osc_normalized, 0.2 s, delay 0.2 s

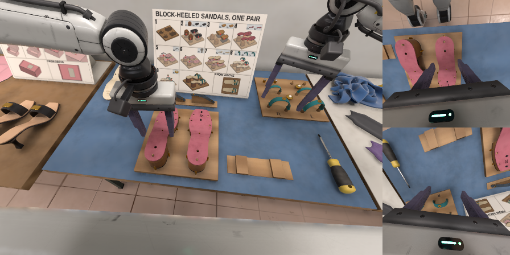R 501 -270 128, 0 0 -100, 50 87 0, 98. L 381 116 96, 0 1 -100, -3 100 1, 74. Head 3 55. Camera 142 3 463, 57 3 -82, 5 -100 0

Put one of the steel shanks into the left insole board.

[0.000, 0.000, 0.000, 0.000, 0.000, 0.000, -0.53, 0.000, 0.000, 0.003, 0.000, 0.000, 0.000, -0.15, 0.000, 0.000]
